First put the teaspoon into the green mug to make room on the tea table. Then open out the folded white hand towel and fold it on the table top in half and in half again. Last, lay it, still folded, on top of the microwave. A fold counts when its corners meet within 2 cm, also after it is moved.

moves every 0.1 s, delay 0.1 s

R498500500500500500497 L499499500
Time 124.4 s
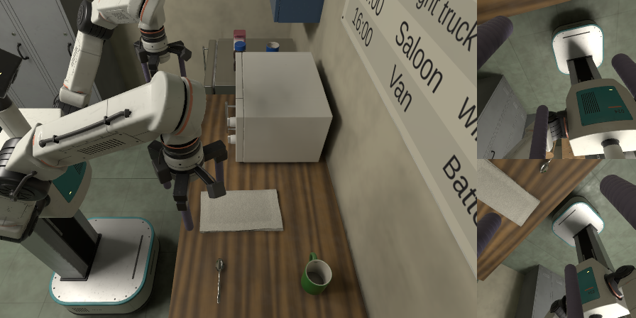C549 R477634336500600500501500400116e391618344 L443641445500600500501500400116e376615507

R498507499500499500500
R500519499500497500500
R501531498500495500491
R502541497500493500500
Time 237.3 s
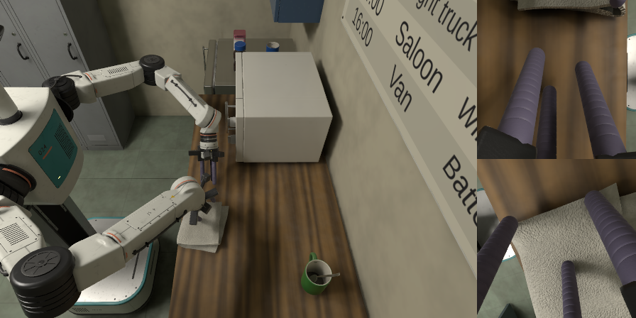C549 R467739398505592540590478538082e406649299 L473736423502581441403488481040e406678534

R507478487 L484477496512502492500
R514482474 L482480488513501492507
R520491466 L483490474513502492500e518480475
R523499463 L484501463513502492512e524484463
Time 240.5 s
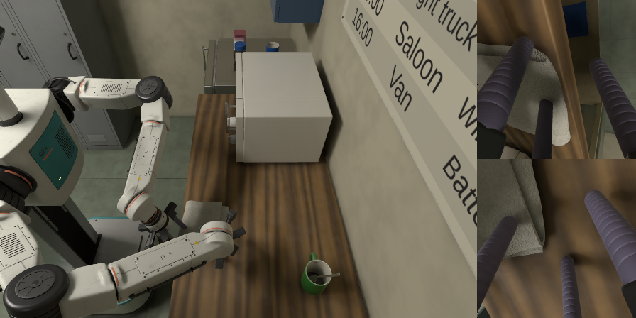C549 R490742363505591540590478538082e403656293 L450746367537593500407537500071e426660462

L487502500
L489502500
R499500501
R500500501 L497501501
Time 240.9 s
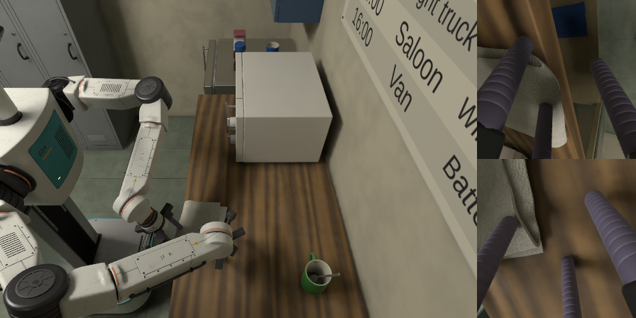C549 R490742363505591540590479538082e403656293 L447747367538592500408538499071e426660461

hold
R500498500 L497501501500500501500
R500489496 L496502501500500499500
R500480492500498499504 L496502501500500497497
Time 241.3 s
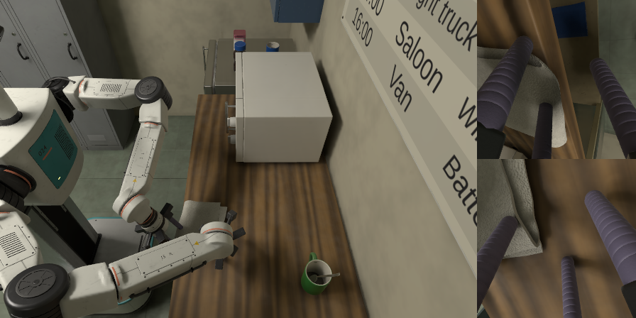C549 R490740362505591540590479538082e403655292 L447747367540592500408540499071e426659461

R500479488501493499500 L496503500500500492500
R502486486501487498509 L496504500500500488496e498499490
R504492486501484498500 L496505501500500486500e497499487
R504497488501484498504 L497505501500500485497e496498484
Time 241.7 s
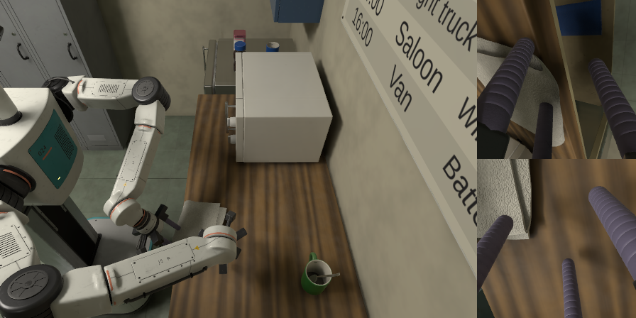C549 R491734356500591542581476553091e402654292 L446748367555583500417555499068e425657457

R503498488501484498500 L497504501500500485500e495498481
R503498487501484498504 L496504501500500485500e494498479
R503498487500484498500 L496504501500500486500e494500480
R503498487500484498505 L497502501500500489482e495502484
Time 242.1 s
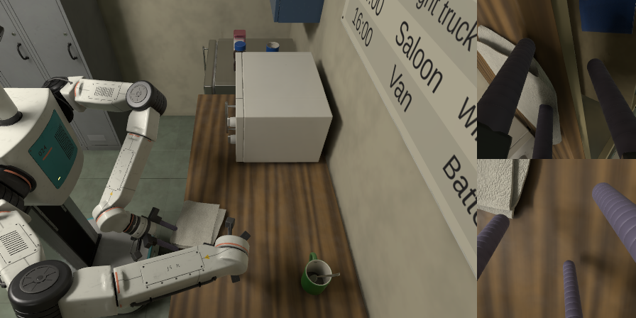C549 R493733350492590543565472571099e406655296 L446750367573568500432573499066e422655448

R504497488501484498500 L500497501500500494500
R504498488501484498504 L501495502500500499482
R504498487501484498500 L503493502
R503498487501484498503 L503492501500500502490
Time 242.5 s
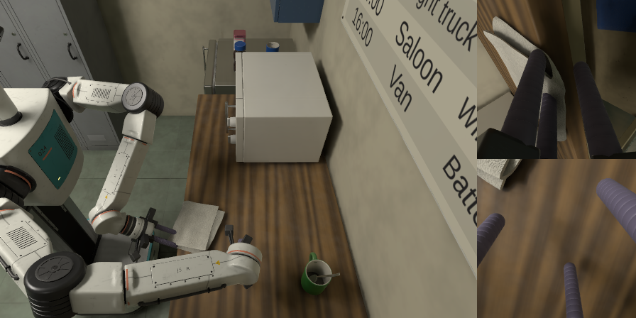C549 R495733344484590541545469584108e410656301 L447747367577564500436577499035e421653446

R502497488500485498500 L504490501500500501490
R502498491500488498500 L503490501500500501490
R500498495500493499500 L503491501500500500490
L502493501500500500490
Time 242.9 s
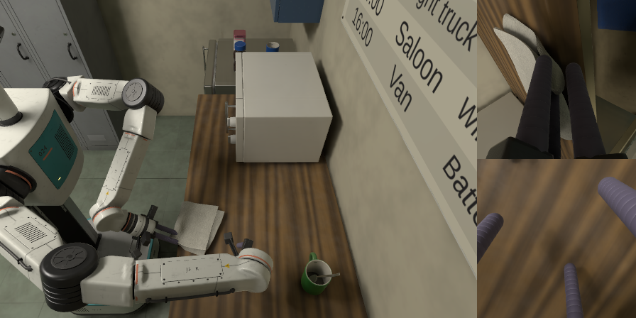C549 R497732339479590539528468590111e413657306 L449743367577564500436577500018e421651448

L501495501500500500491e502503504
L500495501500499500492
L502488501500499500492
R499499501 L503481501500500500493
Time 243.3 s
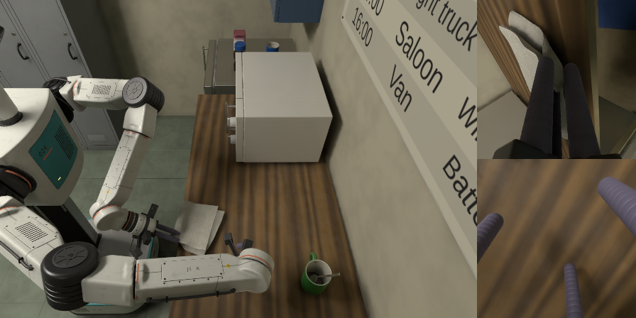C549 R497733339479590539528468590111e413657306 L450740367576565501435576499014e421650449

L502486502
L500494501
L499498500500500499500
hold
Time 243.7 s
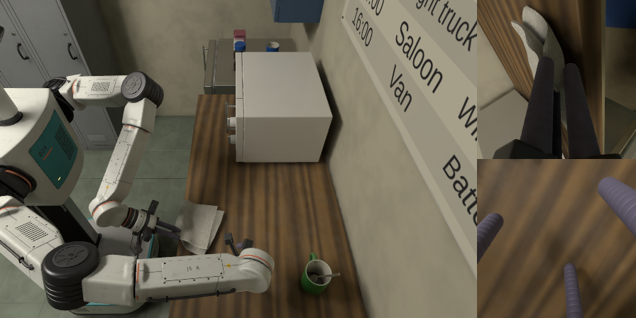C549 R497733339479590539528468590111e413657306 L450736367576565500435576499014e421647450

L499499501
hold
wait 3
L499499502
hold
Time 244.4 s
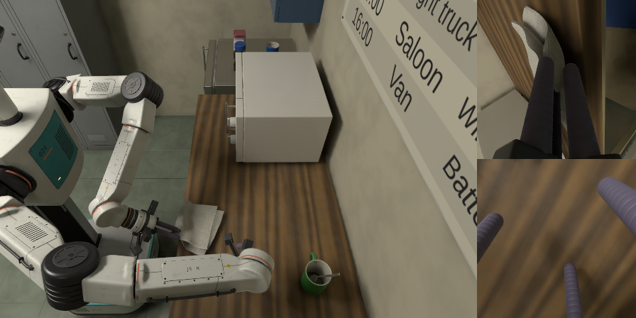C549 R497733339479590539528468590111e413657306 L450736367576564500436576499014e421647450

hold
hold
L505487502497500500500e504501512
L511475504494500500500e505496523
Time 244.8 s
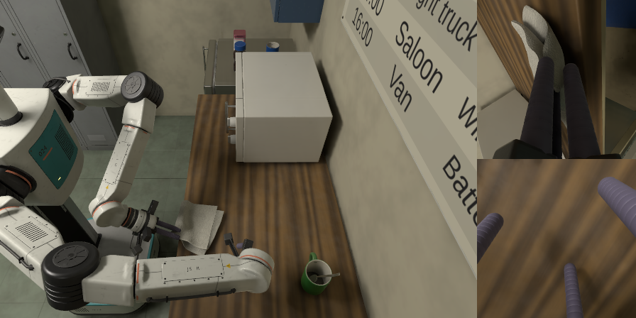C549 R497733339479590539528468590111e413657306 L451734367576564499436576498014e421647453

L516465506491500501500e505491533
L519458506489500501500e504490537
L519456505488500502500e503492538
L517457505488500502500e501493536
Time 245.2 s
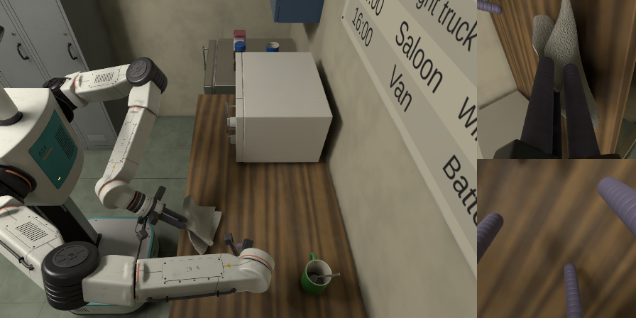C549 R497732339479590539528468590111e413657306 L460718370575566489434573486014e423642468

L514459505489501502500e499493533
L511460505489501502500e499496531
L508463505489501502500e499500528
L506465505490501503500e498499525
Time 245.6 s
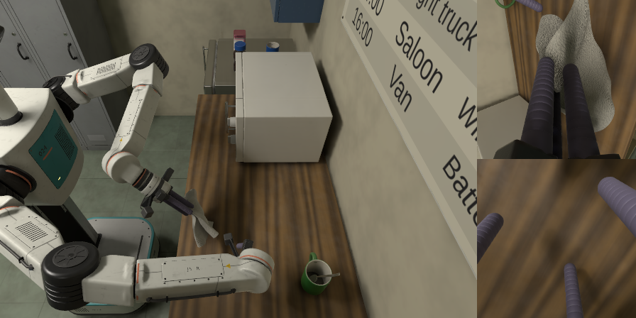C549 R497732339479590539528468590111e413657306 L465700372572565477431568476014e422639483

L504471504492501503500e498500520
L502477503494501502500e498500515
L500487502496500501500e499501508
hold
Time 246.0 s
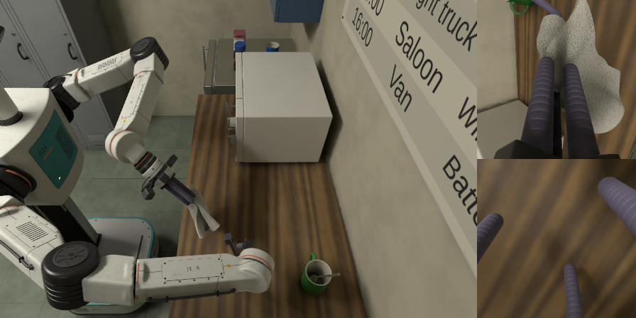C549 R497733339479590539528468590111e413657306 L467690373570565470428563470013e421638489

L499499501
hold
hold
hold
